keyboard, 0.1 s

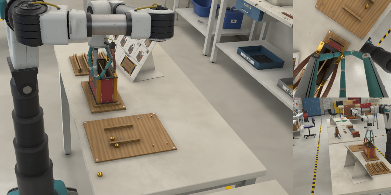R -154 751 1363, 0 100 0, -93 0 -36, 13, tips 0 -12 199, 12 3 199, -10 10 199. Base. Camera 909, 4 53 85, 100 -8 0

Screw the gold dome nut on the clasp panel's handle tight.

> z2 thumb 0 -1 1 index 1 1 0 middle -1 0 0
